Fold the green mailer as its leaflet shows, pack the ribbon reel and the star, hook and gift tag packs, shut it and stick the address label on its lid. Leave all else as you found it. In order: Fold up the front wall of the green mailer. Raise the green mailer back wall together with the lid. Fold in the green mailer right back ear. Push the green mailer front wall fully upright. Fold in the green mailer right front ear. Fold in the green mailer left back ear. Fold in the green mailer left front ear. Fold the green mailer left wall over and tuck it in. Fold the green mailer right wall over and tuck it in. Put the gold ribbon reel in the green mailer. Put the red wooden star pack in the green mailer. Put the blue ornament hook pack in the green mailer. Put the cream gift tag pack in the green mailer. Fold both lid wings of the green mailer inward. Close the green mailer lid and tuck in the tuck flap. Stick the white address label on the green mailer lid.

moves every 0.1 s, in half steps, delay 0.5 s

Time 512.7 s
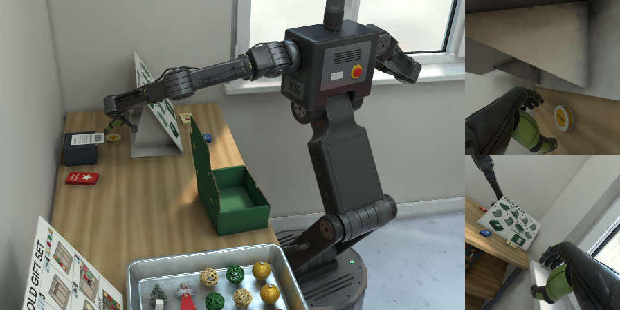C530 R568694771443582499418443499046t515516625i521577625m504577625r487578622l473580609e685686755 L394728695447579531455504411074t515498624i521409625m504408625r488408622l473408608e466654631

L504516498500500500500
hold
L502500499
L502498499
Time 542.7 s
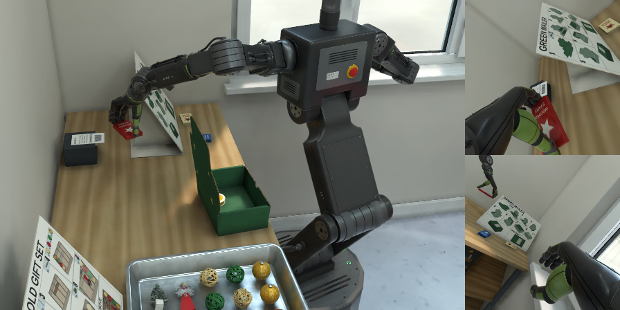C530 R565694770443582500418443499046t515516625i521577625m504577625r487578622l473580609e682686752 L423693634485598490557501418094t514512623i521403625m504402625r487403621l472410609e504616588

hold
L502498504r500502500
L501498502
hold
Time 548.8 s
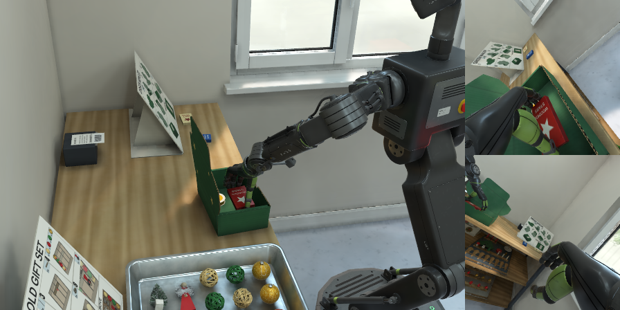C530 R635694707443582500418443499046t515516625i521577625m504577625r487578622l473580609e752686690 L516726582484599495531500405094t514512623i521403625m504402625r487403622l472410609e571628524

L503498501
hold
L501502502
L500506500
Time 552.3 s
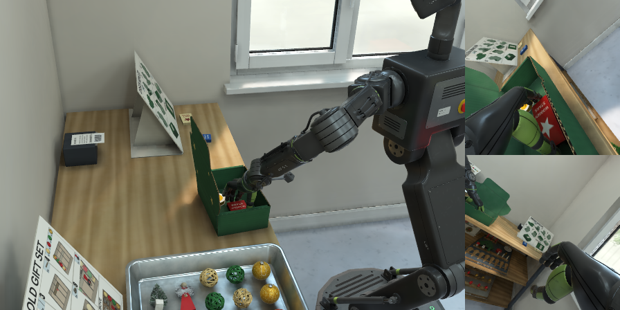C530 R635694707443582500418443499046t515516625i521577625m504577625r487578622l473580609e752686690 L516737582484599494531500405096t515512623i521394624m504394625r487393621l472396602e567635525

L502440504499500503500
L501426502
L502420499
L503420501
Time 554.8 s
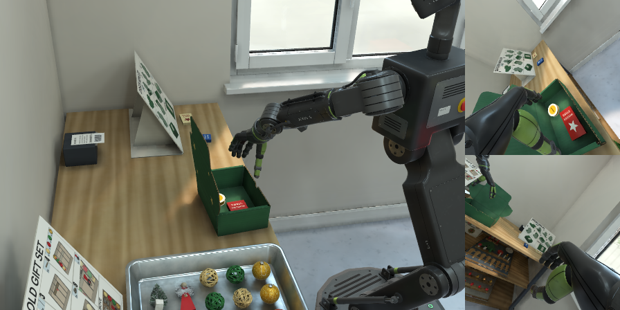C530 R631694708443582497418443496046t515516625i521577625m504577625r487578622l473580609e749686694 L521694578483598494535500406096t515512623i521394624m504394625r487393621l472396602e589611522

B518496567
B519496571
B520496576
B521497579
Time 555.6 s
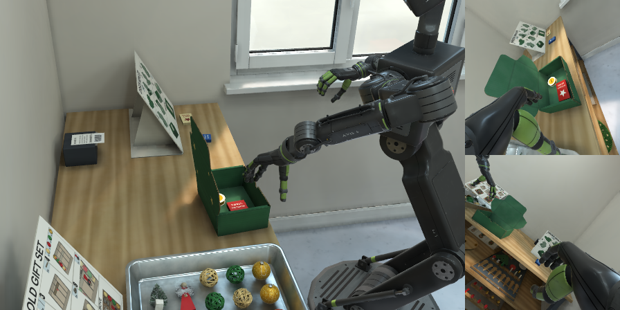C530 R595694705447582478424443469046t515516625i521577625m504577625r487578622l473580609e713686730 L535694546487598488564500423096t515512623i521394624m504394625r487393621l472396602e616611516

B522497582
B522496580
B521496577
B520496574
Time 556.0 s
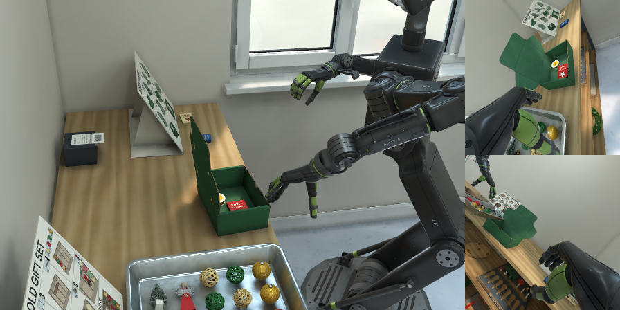C530 R570694695454582466434443451046t515516625i521577625m504577625r487578622l473580609e679686749 L551694526490598486581500442096t515512623i521394624m504394625r487393621l472396602e637611518

B519497570
B518497566
B516497560
B514497554
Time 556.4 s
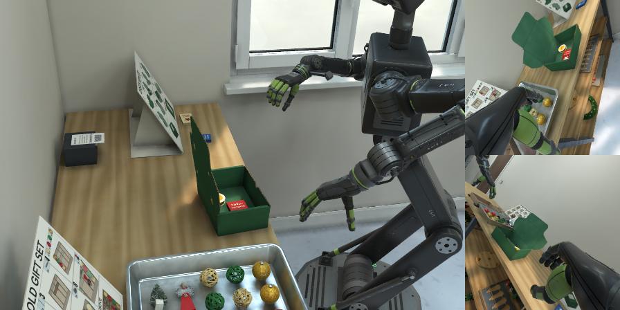C530 R549694680464582456448443436046t515516625i521577625m504577625r487578622l473580609e642686759 L571694512494598484593500463096t515512623i521394624m504394625r487393621l472396602e657611524

B512498547
B511498541
B509498533
B507498525
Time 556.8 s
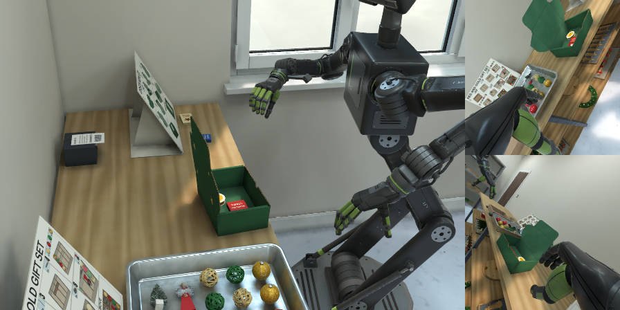C530 R534694664474582449462443427046t515516625i521577625m504577625r487578622l473580609e607686760 L591694503497598482599500483096t515512623i521394624m504394625r487393621l472396602e673611534

B504499517
B502500509
hold
hold
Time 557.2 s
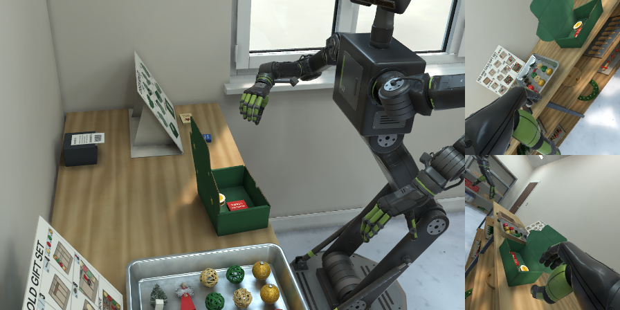C530 R526694651481582446473443423046t515516625i521577625m504577625r487578622l473580609e584686756 L605694500500598482600500497096t515512623i521394624m504394625r487393621l472396602e683611542

hold
hold
R489500514503506496500t500494500i500506500m500506500r500506500l500506500
R480502528506514495500t500482500i500518500m500518500r500518500l500513499
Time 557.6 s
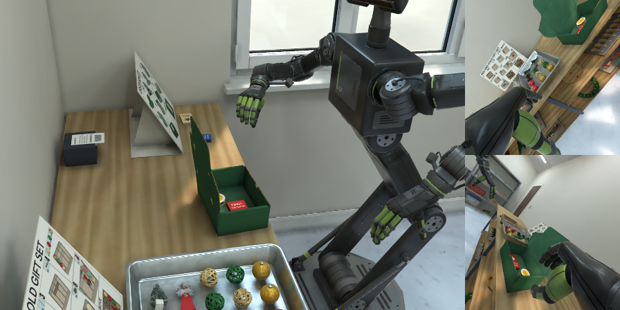C530 R524694647483582445476443421046t515516625i521577625m504577625r487578622l473580609e576686754 L610694500501598482600500501096t515512623i521394624m504394625r487393621l472396602e686611546

R472502543510522493500t500481500i500520500m500519500r500518500l500515497
R467504550512528492500r500514499
R461508556513530491500t500494499l500506498
R459512556512530489500i500501500r500502500
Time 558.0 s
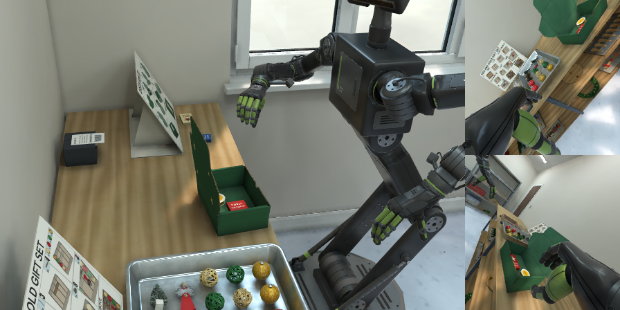C530 R524694647483582446476443421047t515516625i521577625m504577625r487578622l473580609e576686754 L610694499500598482600500501096t515512623i521394624m504394625r487393621l472396602e686611546

R458514555512530489500
R457518553514530488500
R459520552515530490500
R459522552515530490500
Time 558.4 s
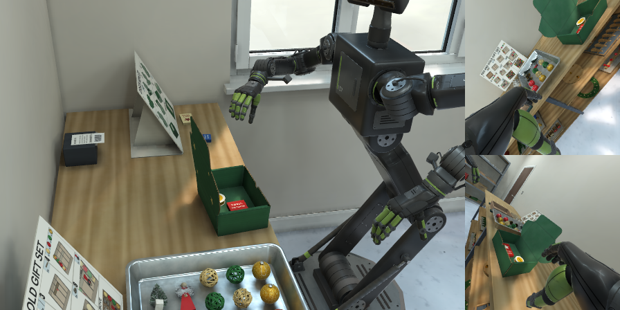C530 R519694655480586454462449423084t515498625i521597625m504596626r487596622l473593608e578681758 L610694500501598482600500501096t515512623i521394624m504394625r487393621l472396602e686611546

R460522549512530489500
R461522547512530489500
R461524547515530490500
R459526548513530491500
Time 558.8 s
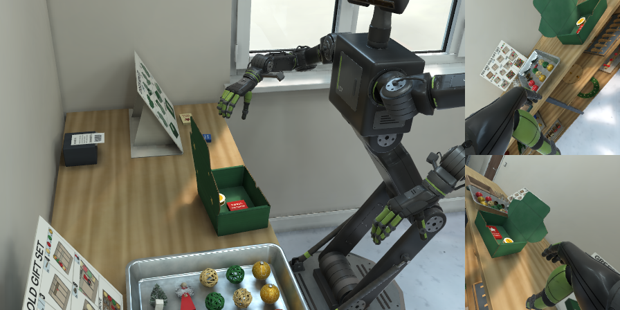C530 R511698668479592467441461429087t515496624i521598625m504597625r487598622l472598605e579678760 L610694500500598482600500501096t515512623i521394624m504394625r487393621l472396602e686611546

R458528546510530488500
R455532545508532485500
R456538542506530486500
R456542542504530487500
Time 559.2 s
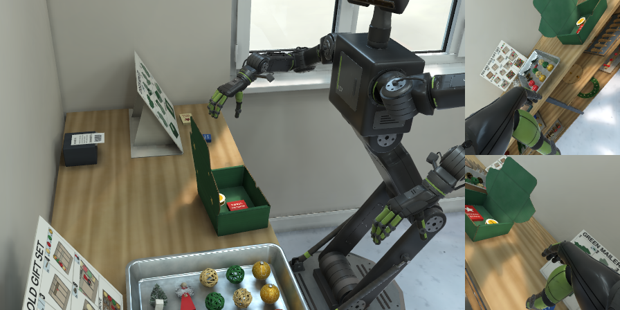C530 R501704680481597483422474443087t515496624i521598625m504597625r487598622l472598605e578679759 L610694500500598482600500501096t515512623i521394624m504394625r487393621l472396602e686611546

R456546542506530486500
R459546539506530486500
R466540531504524489500
R477530521503518492500
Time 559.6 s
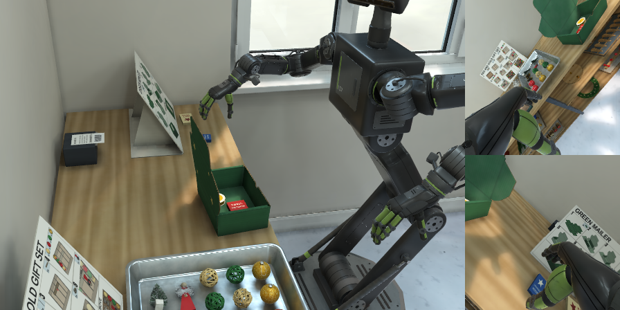C530 R492710691488599493409486462087t515496624i521598625m504597625r487598622l472598605e574682756 L610694500500598482600500501096t515512623i521394624m504394625r487393621l472396602e686611546

R488514511
hold
hold
R501500502
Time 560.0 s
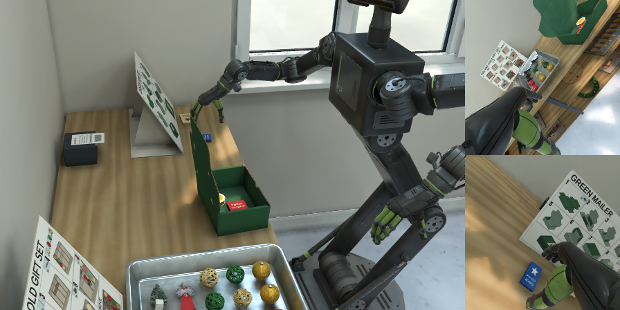C530 R485719699497600498402496480087t515496624i521598625m504597625r487598622l472598605e569687750 L610694500501598482600500501096t515512623i521394624m504394625r487393621l472396602e686611546

hold
R497504499
R492508497500502500500
R489516496
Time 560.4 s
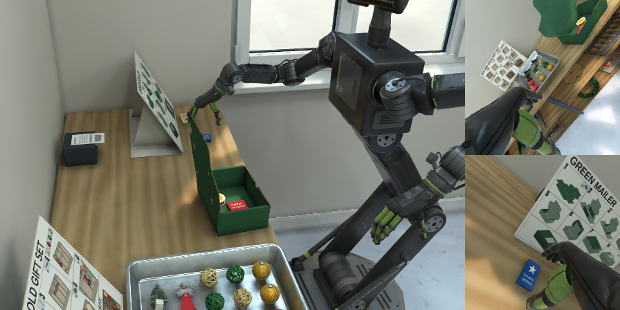C530 R481723701500600499401500488087t515496624i521598625m504597625r487598622l472598605e567689748 L609694500501598482600500501096t515512623i521394624m504394625r487393621l472396602e686611546

R487522496
R489524496
R492526497503502501500
R496526500
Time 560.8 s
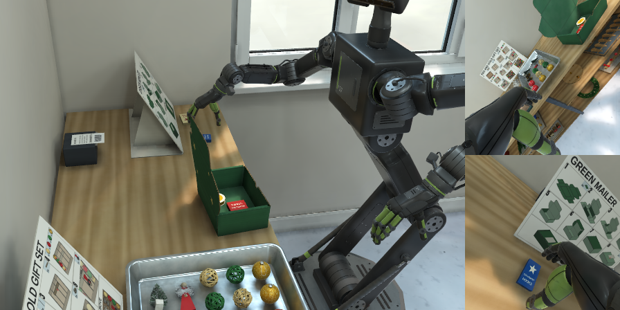C530 R481724701500600500401500488087t515496624i521598625m504597625r487598622l472598605e568689748 L610694500501598482600500501096t515512623i521394624m504394625r487393621l472396602e686611546

R496526502
R498526501
R497526499
R500522500
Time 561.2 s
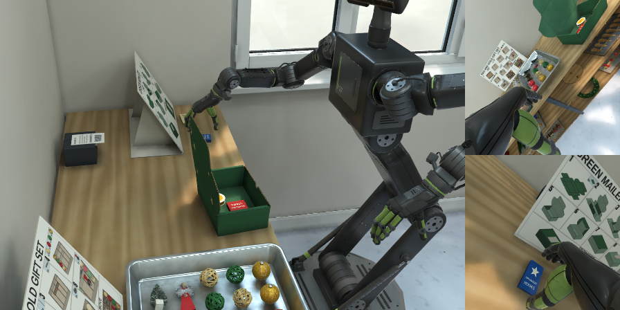C530 R479729701500600500401500489087t515496624i521598625m504597625r487598622l472598605e566691745 L609694500501598482600500501096t515512623i521394624m504394625r487393621l472396602e686611546

R500516500
hold
R498502501
hold
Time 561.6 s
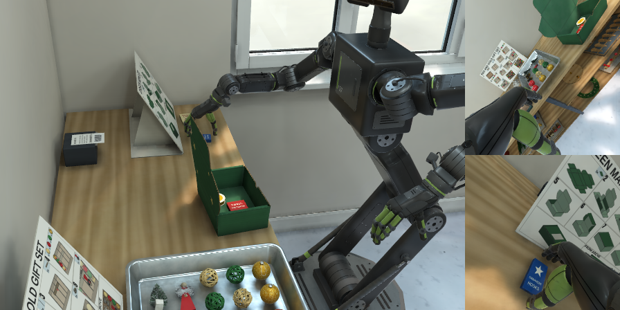C530 R478735701500600501401500490087t515496624i521598625m504597625r487598622l472598605e567693743 L609694500501598482600500501096t515512623i521394624m504394625r487393621l472396602e686611546

hold
hold
hold
hold
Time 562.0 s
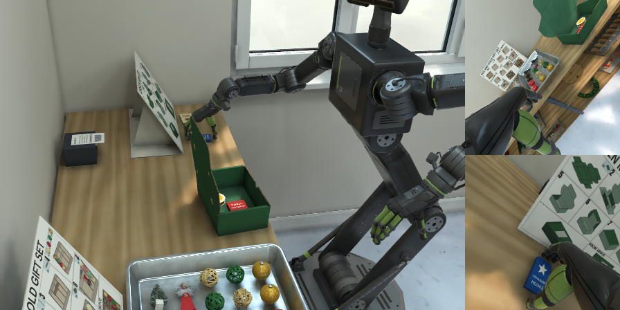C530 R478738700500600501401500490087t515496624i521598625m504597625r487598622l472598605e568694742 L609694500501598482600500501096t515512623i521394624m504394625r487393621l472396602e686611546

R496500502
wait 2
R500498500
hold
Rt500512500i500488500m500488500r500489500l500498501
hold
Rt500512500i500489500m500488500r500489500
Rt500506500i500489500m500489500r500489500l500493503
Rt500505500i500499500m500499499r500495500l500488503
Rt500514500i500497500m500499499
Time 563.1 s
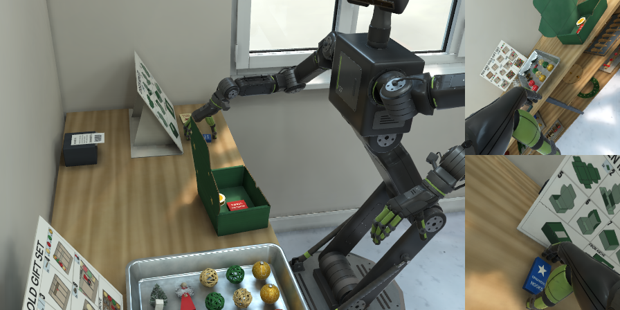C530 R478738701500600501401500490087t515496624i521598625m504597625r487598622l472598605e567694742 L609694500501598482600500501096t515512623i521394624m504394625r487393621l472396602e686611546

Rt501524499i500495500m500499499
Ri500491500m500496500
Rt500521498i499488499m500492499r501498500l500499500
hold
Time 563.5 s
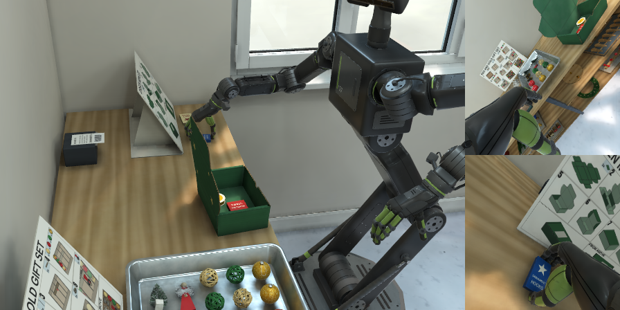C530 R478738701500600501401500490067t515505624i521587626m504587626r487586622l472596606e567694742 L609694500501598482600500501096t515512623i521394624m504394625r487393621l472396602e686611546

Rl500499500
hold
hold
R504482500
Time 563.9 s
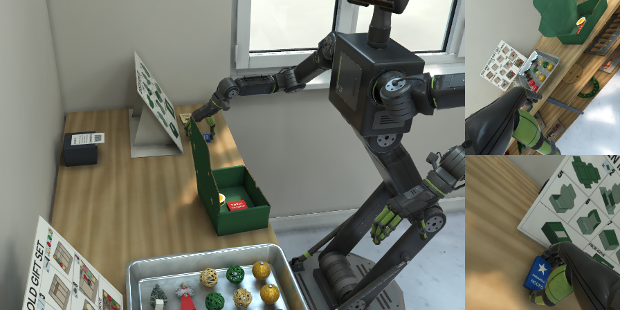C530 R478738701500600501401500490065t516507625i521587626m504588625r487584622l472584609e567694742 L609694500501598482600500501096t515512623i521394624m504394625r487393621l472396602e686611546

R510460497
R514438488497498499500
R518424473497494499500
R521428453500492500500
R526442436500492500500
